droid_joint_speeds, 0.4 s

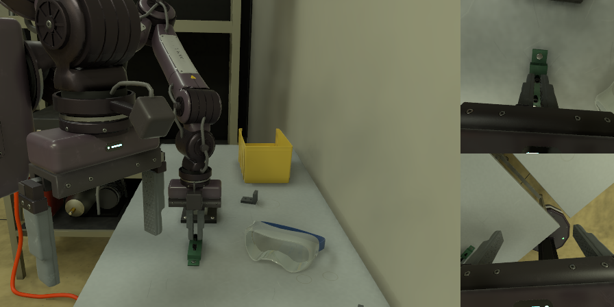R joints 142 -1 -123 94 -51 50 -172, 441 48 254, 0 0 -100, 0 -100 0, 110. L joints 41 117 -73 137 -55 -6 61, 217 415 31, 0 0 -100, 77 64 0, 9. Torso joints 704. Base. Camera 751 -150 460, -59 75 -30, 78 62 2

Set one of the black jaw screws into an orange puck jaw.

[0.00, 0.00, 0.00, 0.00, 0.00, 0.00, 0.00, 0.00, 0.03, 0.06, 0.06, 0.03, -0.05, 0.07, 0.02, 1.00, 0.000, 0.000, 0.000, 0.000]
